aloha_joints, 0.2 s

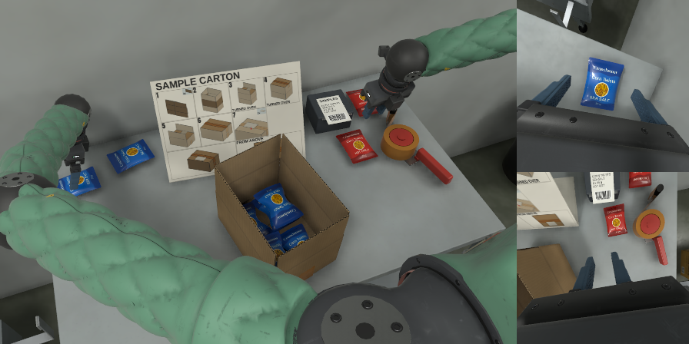R joints 90 54 -110 125 -117 69 78, 661 -217 282, 26 0 -97, 0 -100 0, 31. L joints 74 39 -104 53 -106 71 118, 935 553 88, -3 34 -94, 100 9 0, 110. Torso joints 861. Base. Camera 22 385 1110, 55 -25 -80, -39 -92 2
[1.283, 0.689, -1.809, 0.933, -1.852, 1.234, 2.057, 1.00, 1.575, 0.942, -1.928, 2.176, -2.050, 1.213, 1.356, 0.28, 0.861, 0.000, 0.000, 0.000]

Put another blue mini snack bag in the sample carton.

[1.251, 0.655, -1.804, 0.872, -1.849, 1.208, 2.048, 1.00, 1.575, 0.942, -1.928, 2.175, -2.050, 1.213, 1.356, 0.28, 0.861, 0.000, 0.000, 0.000]
